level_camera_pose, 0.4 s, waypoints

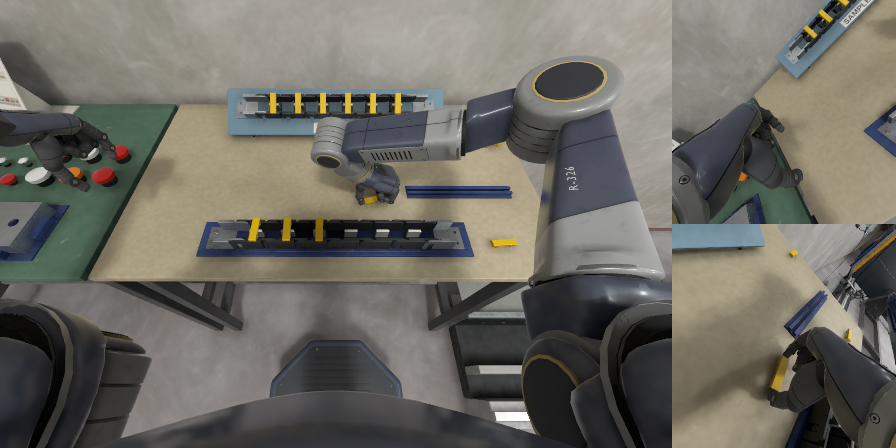R 99 507 392, 0 100 0, 96 0 27, 35, tips 14 12 124, 15 80 125, 7 43 74, -10 40 66, -21 39 60. L -436 340 331, 0 100 0, -17 0 -99, 43, tips 16 -7 124, 14 -87 125, 6 -44 74, -10 -40 66, -21 -39 59. Base. Head 0 58. Camera 1372, 0 85 53, 100 0 0
R525627348500600500596500527035t500500500i500500500m500500500r500500500l500500500 L391585333500600500483500401043t500500500i500500500m500500500r500500500l500500500 B500500500 E500500

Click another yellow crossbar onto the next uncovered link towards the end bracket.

R525625348500600500596500528018t502518498i502483498m500500497r500500497l501500497 Lr500500499 E499499
